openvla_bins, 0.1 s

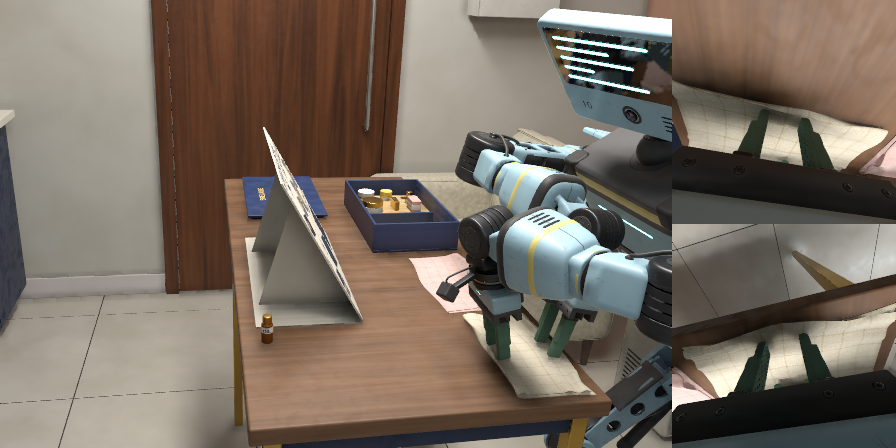R 360 201 1130, -25 92 31, 17 36 -92, 37. L 271 202 1119, 16 91 38, -17 -35 92, 37. Base. Camera 589, 4 -94 -35

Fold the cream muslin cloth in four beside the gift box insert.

128 129 128 128 128 128 87 128 129 128 128 128 128 85 128 128 128
